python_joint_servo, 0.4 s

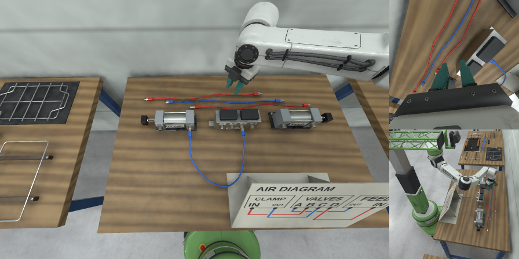R joints 41 82 -104 106 79 -79 -68, 847 44 1026, -1 1 -100, -71 -71 0, 30. Torso joints 580. Base. Head 0 69. Camera 498 195 1475, 36 0 -93, 0 -100 0
arm.servo_j([0.720, 1.430, -1.809, 1.849, 1.380, -1.381, -1.194])
arm.gripper.move(0.030)
torso.move(0.580)
base.move(0.000, 0.000, 0.000)
head.move(0.000, 1.201)

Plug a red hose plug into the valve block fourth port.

arm.servo_j([0.630, 1.396, -1.804, 1.813, 1.347, -1.390, -0.891])
